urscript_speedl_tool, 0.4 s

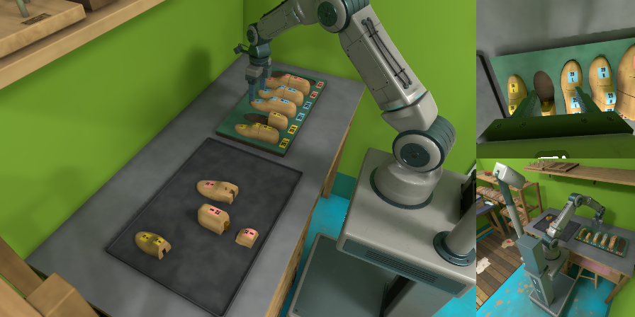R 70 687 1038, 0 100 0, 49 0 87, 76. Base. Camera 802, 0 71 71, 100 0 0

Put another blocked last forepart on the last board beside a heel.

speedl(in_tool([-0.003, -0.279, 0.008, -0.01, 0.01, 0.05]), a=5)
rq_move(79)
set_base([0.000, 0.000, 0.000])
